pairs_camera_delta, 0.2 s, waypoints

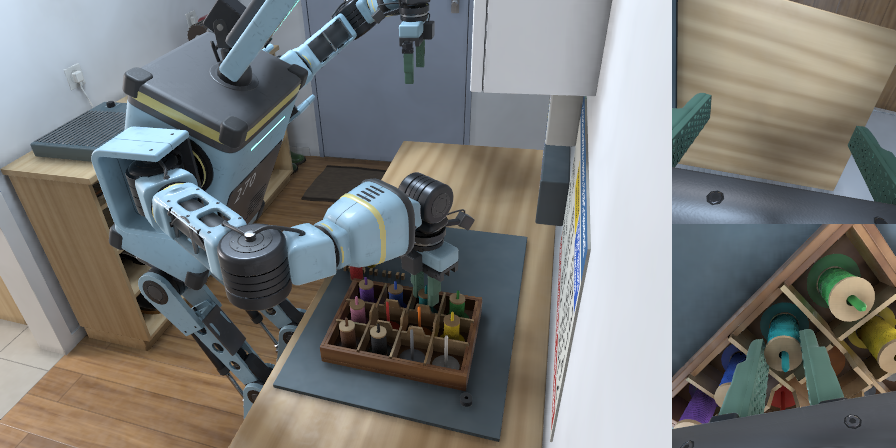R 167 130 1021, 10 83 54, 63 37 -68, 26. L 192 -375 1341, 9 83 55, 33 -55 77, 110. Base. Camera 751, -9 -83 -55

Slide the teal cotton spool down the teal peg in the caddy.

R: position x=+0 y=+0 z=+0 rotation rx=+0.1 ry=+0.0 rz=+0.4 grip=+10 | L: position x=+0 y=+0 z=+0 rotation rx=-0.1 ry=+0.0 rz=-0.1 | base forward=+0 left=+0 turn_left=+0.0
